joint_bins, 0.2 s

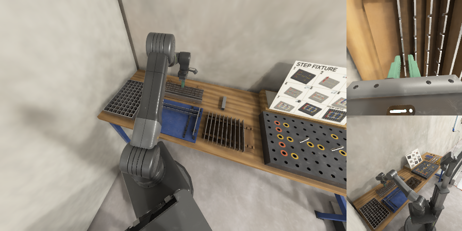R joints 43 64 51 0 66 97, 504 -511 27, 0 0 -100, -64 77 0, 16. Torso joints 480. Base. Head -32 54. Camera -106 -41 659, 50 -30 -81, -52 -85 0

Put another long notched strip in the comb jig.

128 130 128 128 126 128 38 128 128 128 128 128 128
